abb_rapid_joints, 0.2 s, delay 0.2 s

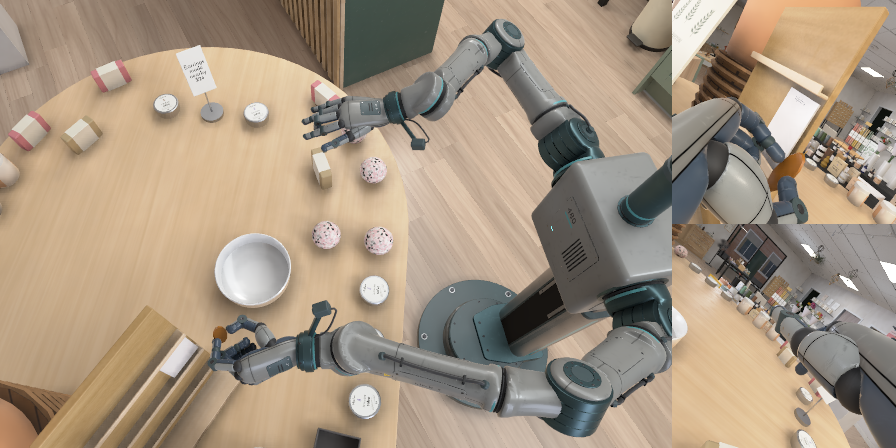R joints 116 76 88 120 -103 -77 78, 584 -273 177, 49 -5 -87, 86 -8 50, 0, tips 65 96 80, 23 118 112, 4 93 116, -14 119 113, -35 108 94. L joints 121 23 51 60 29 21 -21, 839 111 240, 70 -66 -26, -71 -67 -23, 1, tips 17 -32 104, 18 -63 106, 7 -33 73, -8 -29 66, -17 -31 59. Torso joints 844. Camera 680 315 1037, -7 -42 -90, -99 16 0
T_ROB_R: MoveAbsJ [116.5,76.4,88.4,120.2,-103.2,-77.0,77.5], vmax, fine, tool0;
T_ROB_R: g_MoveTo 0.0;
T_ROB_R: Set_thumb [64.6,96.0,80.0];
T_ROB_R: Set_index [22.9,117.6,112.4];
T_ROB_R: Set_middle [4.5,92.7,115.8];
T_ROB_R: Set_ring [-13.8,119.4,112.7];
T_ROB_R: Set_little [-34.9,107.7,94.1];
T_ROB_L: MoveAbsJ [121.1,22.7,51.4,60.1,29.0,21.4,-21.1], vmax, fine, tool0;
T_ROB_L: g_MoveTo 1.4;
T_ROB_L: Set_thumb [17.2,-31.7,104.2];
T_ROB_L: Set_index [18.2,-63.2,105.7];
T_ROB_L: Set_middle [6.6,-33.0,73.3];
T_ROB_L: Set_ring [-8.0,-29.4,65.7];
T_ROB_L: Set_little [-17.1,-30.9,58.6];
Set_torso [843.9];

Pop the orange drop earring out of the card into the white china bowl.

T_ROB_R: MoveAbsJ [116.6,76.2,88.5,120.0,-103.0,-77.2,77.4], vmax, fine, tool0;
T_ROB_R: Set_thumb [64.6,95.8,79.5];
T_ROB_R: Set_index [22.8,117.8,112.4];
T_ROB_R: Set_middle [4.5,92.4,115.9];
T_ROB_R: Set_little [-35.1,108.0,94.3];
T_ROB_L: MoveAbsJ [129.8,14.9,39.1,67.8,45.3,22.3,-35.5], vmax, fine, tool0;
T_ROB_L: g_MoveTo 0.1;
T_ROB_L: Set_thumb [16.4,-35.2,101.8];
T_ROB_L: Set_index [19.2,-57.6,103.0];
T_ROB_L: Set_middle [6.6,-33.2,73.4];
T_ROB_L: Set_ring [-8.5,-29.6,64.2];
T_ROB_L: Set_little [-16.1,-30.9,59.9];
Set_torso [842.5];
